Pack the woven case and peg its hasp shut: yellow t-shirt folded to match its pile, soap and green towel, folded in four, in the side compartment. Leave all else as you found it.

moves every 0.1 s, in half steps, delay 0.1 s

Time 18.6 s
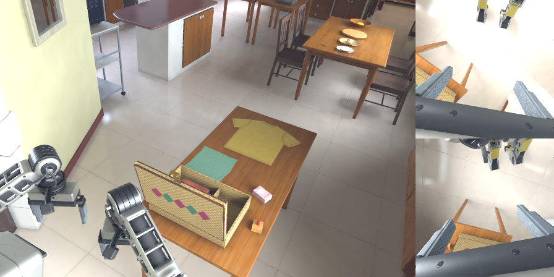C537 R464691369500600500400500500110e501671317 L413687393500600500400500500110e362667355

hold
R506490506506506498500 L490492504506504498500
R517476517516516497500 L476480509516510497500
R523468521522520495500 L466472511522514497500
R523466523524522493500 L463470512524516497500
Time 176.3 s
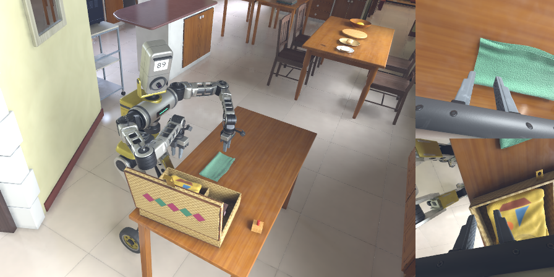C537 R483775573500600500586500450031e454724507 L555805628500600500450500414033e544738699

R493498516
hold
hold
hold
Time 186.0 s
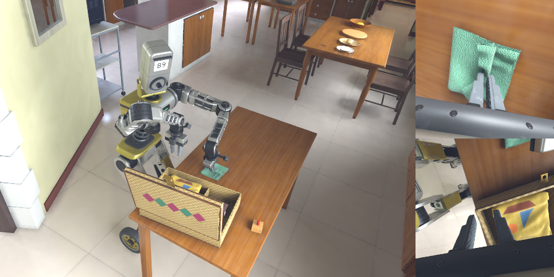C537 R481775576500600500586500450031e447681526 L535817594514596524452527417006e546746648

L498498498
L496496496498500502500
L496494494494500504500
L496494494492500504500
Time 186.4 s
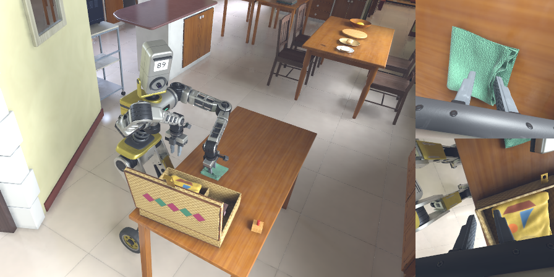C537 R481775576500600500586500450031e447681526 L534816593513597522451526417033e546746648

hold
hold
hold
L496502494492500506500
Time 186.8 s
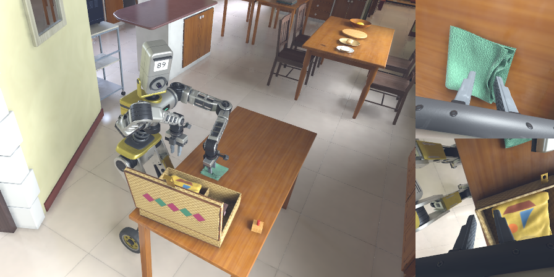C537 R481775576500600500586500450031e447681526 L534816592512597520451523416033e546746649

L493504488481500511500
L493504486477500513500
L493504486477500513500
L491504484483500511500
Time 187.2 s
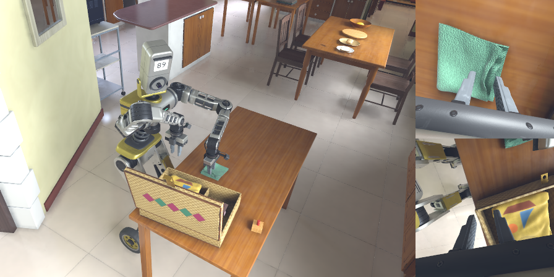C537 R481775576500600500586500450031e447681526 L532816590504600507450508414033e547747654

L489504481488500507500
L489502479490500506500
L489502479490500506500
L489502479490500506500
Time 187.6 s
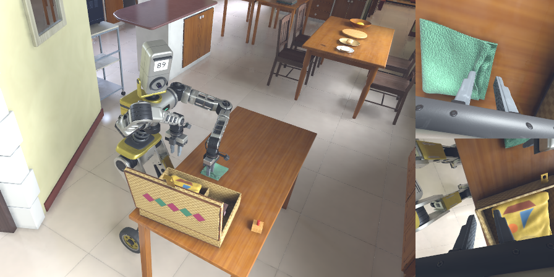C537 R481775576500600500586500450031e447681526 L530817586498600497450497414033e547749656

L489502479490500506500
L487502477490500506500
L489500479492500506500
L495484488496500502500
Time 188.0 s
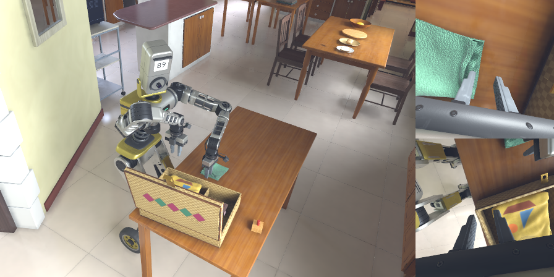C537 R481775576500600500586500450031e447681526 L527817581494599490450488414033e547751656

L500468498502500498500
L502458502506500496500
L504458506506500496500
L511462521506500496500
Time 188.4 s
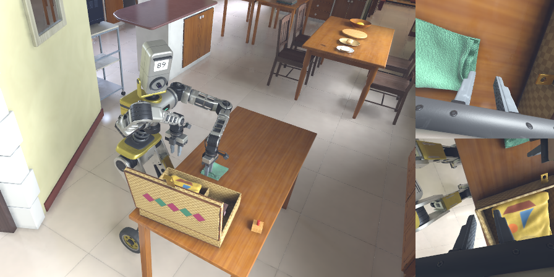C537 R481775576500600500586500450031e447681526 L527810581495600492450490414033e547749655

L520468537506500498500
L526470545504500498500
L526472545504500496500
L526472545506500496500
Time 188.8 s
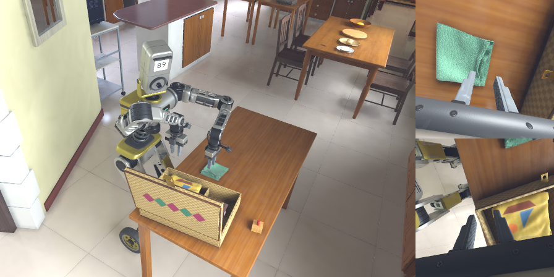C537 R481775576500600500586500450031e447681526 L532803588497600495450494414033e549744660

L528474543506500498500
L528474541506500498500
L524474539506500498500
L515484525
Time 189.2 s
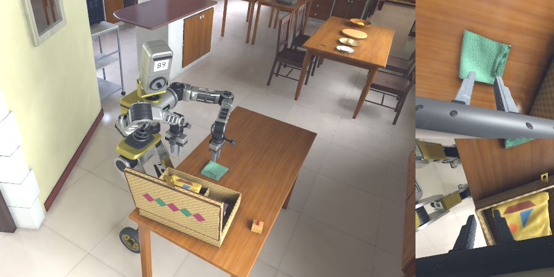C537 R481775576500600500586500450031e447681526 L538797598499600499450499414033e550740668

hold
hold
L500500500
L502504502500500500507
L508522510496500502500
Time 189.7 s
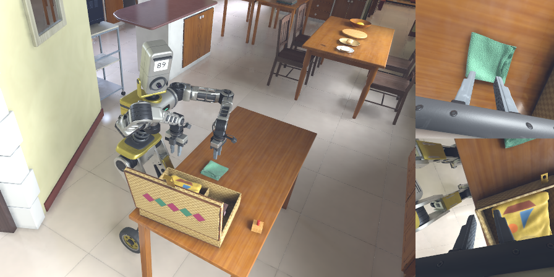C537 R481775576500600500586500450031e447681526 L539796600500600500450500414033e550739671

L511544521492500504500
L513552523488500505500
L515552521488500507500
L515552521490500506500e490520540
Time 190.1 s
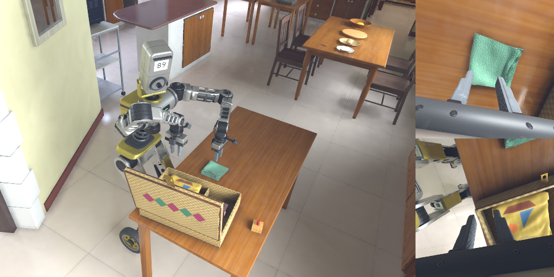C537 R481775576500600500586500450031e447681526 L541804603497600495450494414040e549743678

L513550521490500506500e490514536
L507542514
L504532506
L500526500
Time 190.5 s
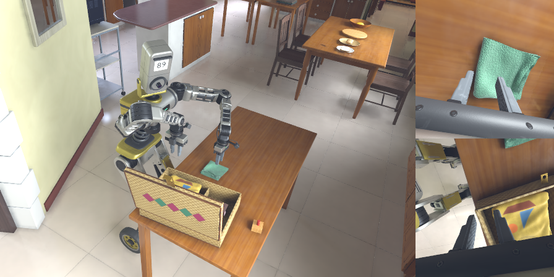C537 R481775576500600500586500450031e447681526 L544814607493599488450486414040e547746685

L498524500
L500526500
L502524500
L500514500
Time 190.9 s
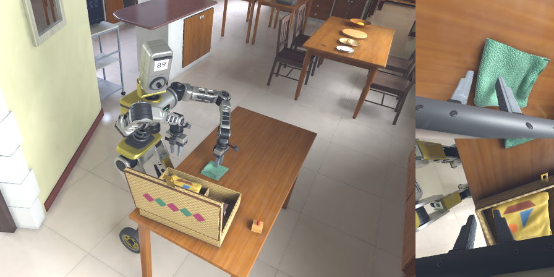C537 R481775576500600500586500450031e447681526 L544820607493599488450486414040e547749684

hold
hold
L500506500500500500497
hold
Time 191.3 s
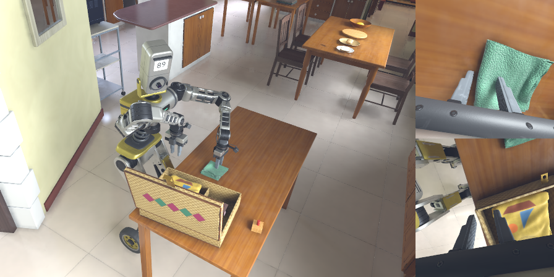C537 R481775576500600500586500450031e448681526 L544821607493599488450487414040e547750684

L498506500498500502497
L498504498
L498504498498502502497
hold
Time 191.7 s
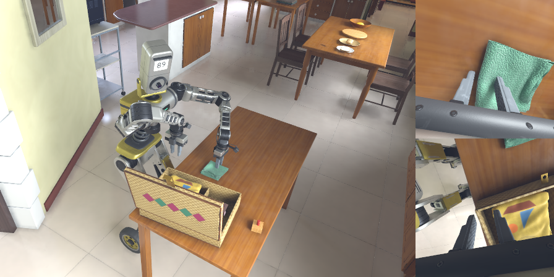C537 R481775576500600500586500450031e448681526 L544821608493599489450487414036e547750684

L498504498498500500497
hold
L498504498500500502497
hold
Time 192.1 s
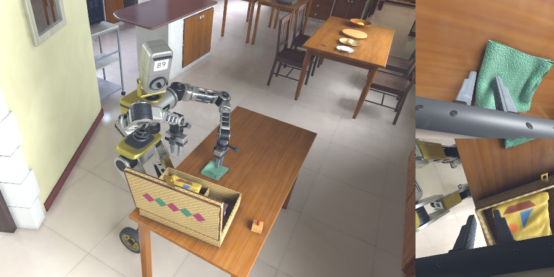C537 R481775576500600500586500450031e448681526 L544821608494599489450487415028e547750684

L498504498498500500497
L498504498498500500500
L498504498498500502497
hold
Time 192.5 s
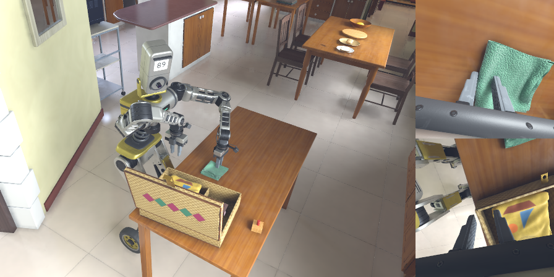C537 R481775576500600500586500450031e448681526 L544821608493599489450487414023e547750684

L498504498500500500497
L498504498500500500500
L498502498498500502497
L498502498498500502500
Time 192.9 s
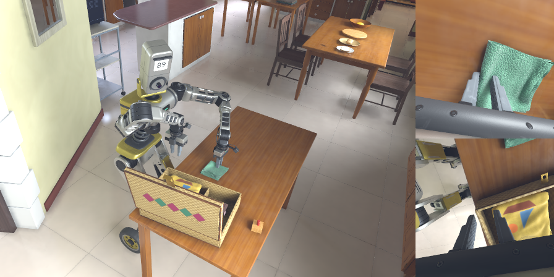C537 R481775576500600500586500450031e448681526 L544821607493599489450487414018e547750684

L498502500500500500497
hold
L498502500500500500497
hold
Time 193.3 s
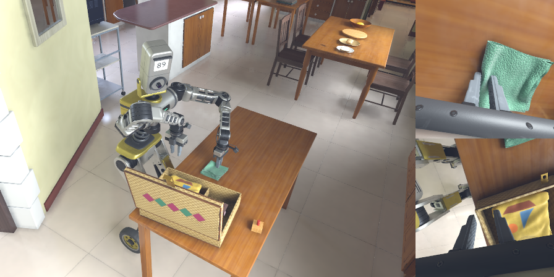C537 R481775576500600500586500450031e447681526 L544821607493599488450487414013e547750684

L500502500500500500497
hold
L500502500500500500497
hold
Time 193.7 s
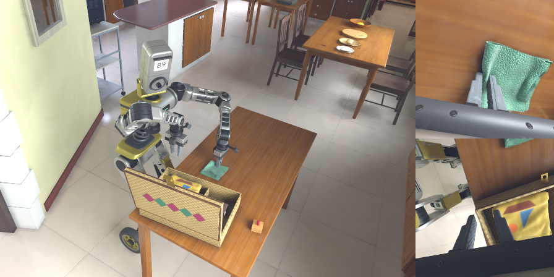C537 R481775576500600500586500450031e447681526 L544821607493599488450486414009e547750684

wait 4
L500492500500500502497
L500480500498500502500
L498474498
L498474496498500502500
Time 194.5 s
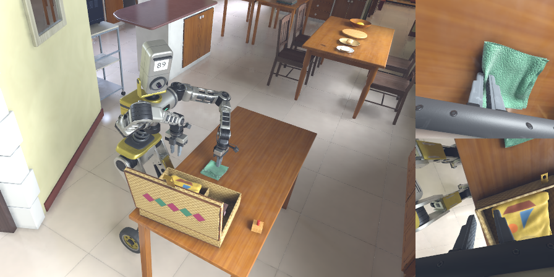C537 R481775576500600500586500450031e447681526 L544819607492599487450485415007e547749684

L498476496496500502497
L500474498496500502500
L500462498496500502500
L500448500496500502500
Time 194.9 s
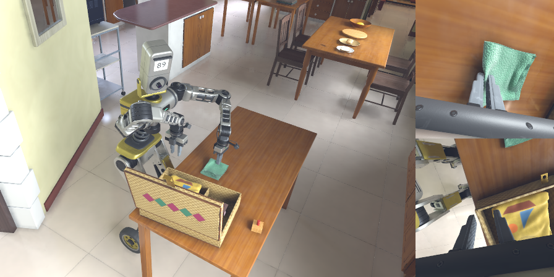C537 R481775576500600500586500450031e447681526 L543814606491598485450483415006e547747686

L500442500496500504500
L502444500496500504500
L502446498496500504500
L500446498496500504500
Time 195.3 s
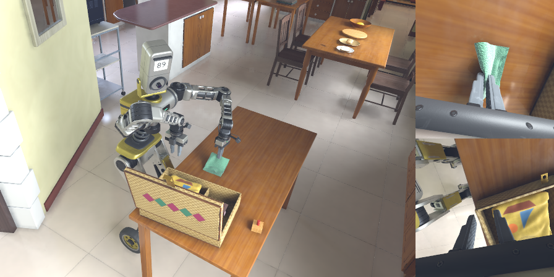C537 R481775576500600500586500450031e447681526 L544802606489598482451479416006e547743688

L500444498494500502500
L504446502496498502500
L519456513498490502500e497474516
L535466526500480502500
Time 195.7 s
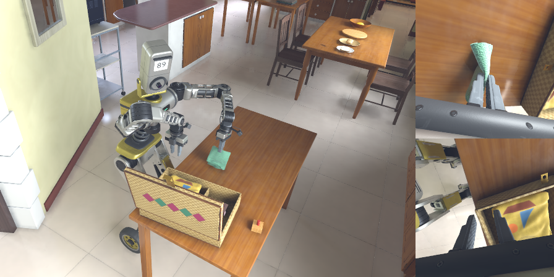C537 R481775576500600500586500450031e447681526 L544790606488597478452475416006e547739690

L543472534500474502500
L544474536500472500500
L544476536500472500500
L544478536500474500497
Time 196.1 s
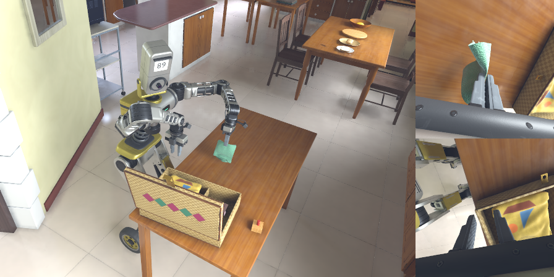C537 R481775576500600500586500450031e447681526 L552783613491597476468474409003e545735697

L544480538500474500500
L544478538500472500500
L544476536500472500504
L545476534500472500500
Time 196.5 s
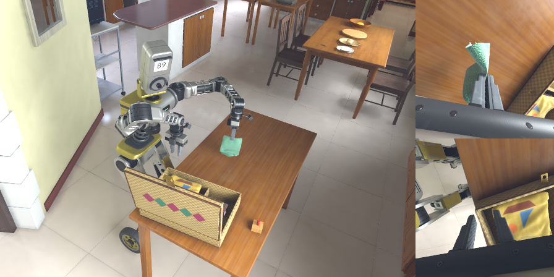C537 R481775576500600500586500450031e447681526 L562778621496596474487474404003e542734703

L545476534502474502500
L545476534502474502500
L545474534500472500500
L544474536500472500500
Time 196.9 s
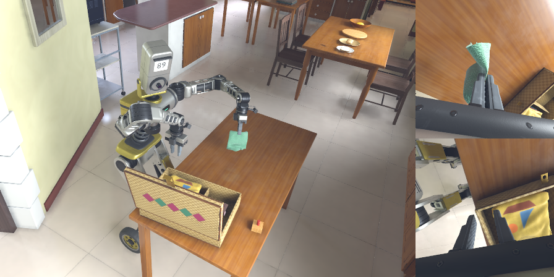C537 R481775576500600500586500450031e447681526 L572773628500597474507474404003e540732706

L544476538500474500500
L546476536500474500500
L546476536500472500500
L544476536500472500500
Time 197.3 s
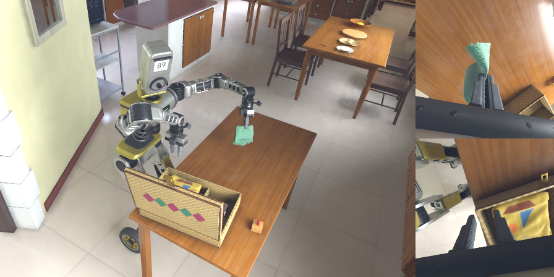C537 R481775576500600500586500450031e447681526 L582768636505597474526474407003e539731708

L543476534500472500500
L543476534502472500500e500484498
L542476536502474500500
L541478534500476500500
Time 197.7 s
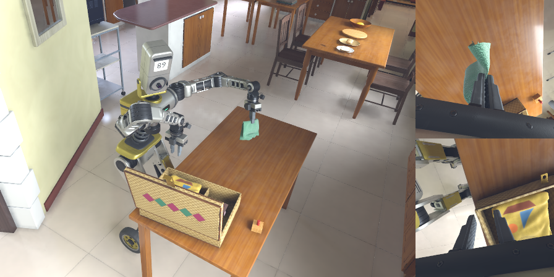C537 R481775576500600500586500450031e447681526 L592762644510597476546474415003e539728708

L525488521500484500500
L510496506
hold
hold
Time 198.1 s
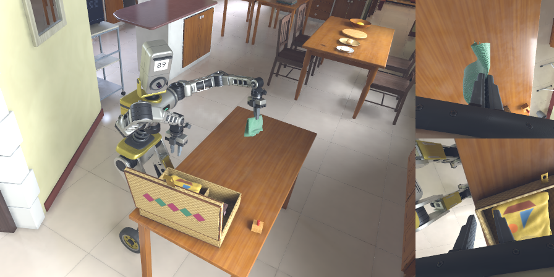C537 R481775576500600500586500450031e447681526 L597759649512597478555475421003e539727707

hold
hold
hold
hold
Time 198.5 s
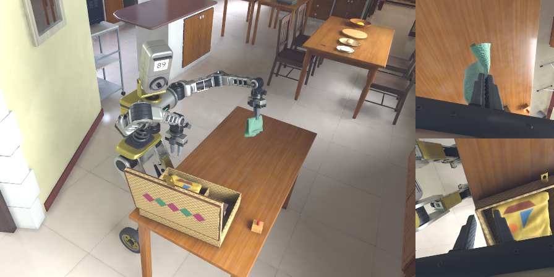C537 R481775576500600500586500450031e447681526 L597759648513597478555475421003e539727707

hold
hold
hold
hold
L500486500
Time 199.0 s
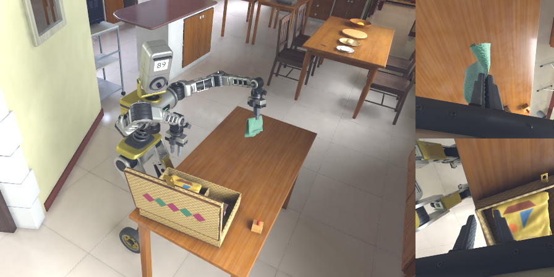C537 R481775576500600500586500450031e447681526 L597759648513597478555475420003e539727707

L500472500
L500464500
L500468500
L500480500
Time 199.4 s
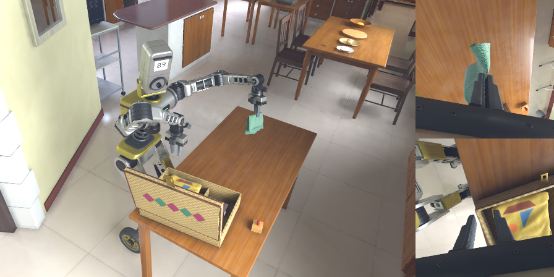C537 R481775576500600500586500450031e447681526 L597753648513597478555475421003e540726706

hold
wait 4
B499500495
B498500482
L498498498 B496500465
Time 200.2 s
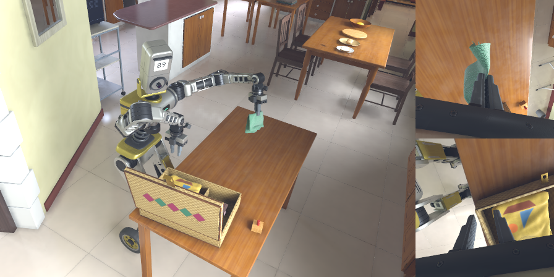C537 R481775576500600500586500449031e447681526 L597752648512597478555475420003e540725705

R498500498 L498498496 B494500450
B493500440
L500500498 B492501435
B492501435
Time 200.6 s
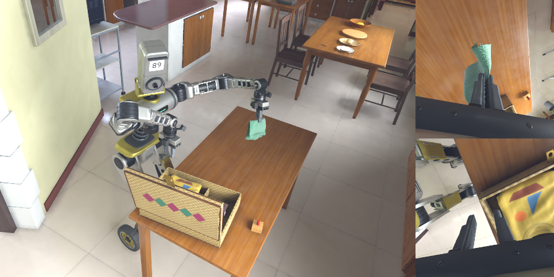C537 R471775572500600500578500438031e431681527 L597752626509597476543475413003e548725691

B493500441
B494500451
B496500466
B498500483
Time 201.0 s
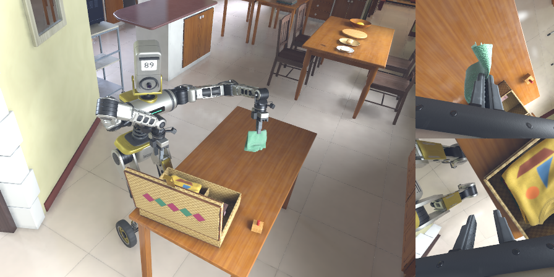C537 R458775568500600500566500425031e410681531 L591752599505597475527475407003e556725672

R502500500 L502500504498500500500 B500500492
R502500500 L502500504 B500500488
B500500475
L498500496 B500500462
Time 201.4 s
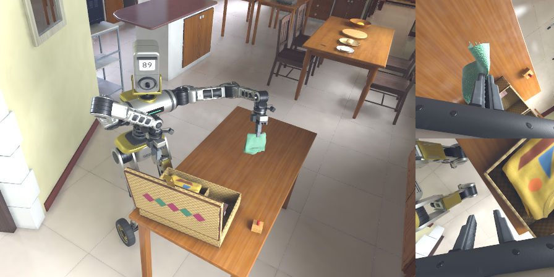C537 R456775568500600500562500422031e405681533 L590752593504597474523474406003e557725667

B500500451
B500500443
R498500500 B500500435
B500500429
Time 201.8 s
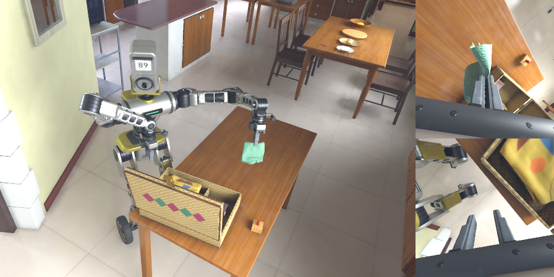C537 R446775565500600500551500414031e392681537 L583752571500597474510474404003e561725649

L498500498 B500500425
B500500423
B500500424
B500500426
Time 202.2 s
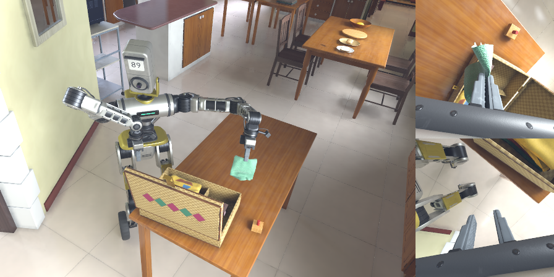C537 R431775563500600500530500405031e372681549 L565752539494597475488474404003e562725620

B500500430
B500500436
B500500445
B500500454
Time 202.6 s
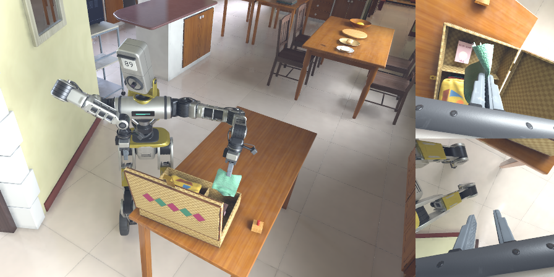C537 R417775565500600500509500400031e356681564 L543752513489597477468474409003e556725593

L502498502 B500500465
B500500476
B500500489
R502500498 L504500502
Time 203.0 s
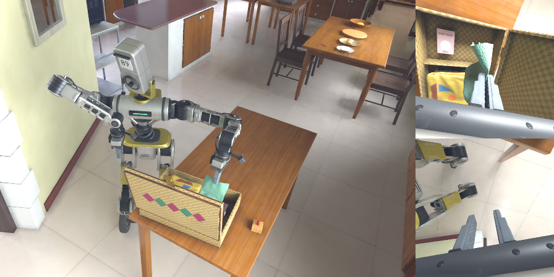C537 R410775567500600500499500400031e349681573 L530752502487597478458474413003e551725579

hold
hold
hold
hold
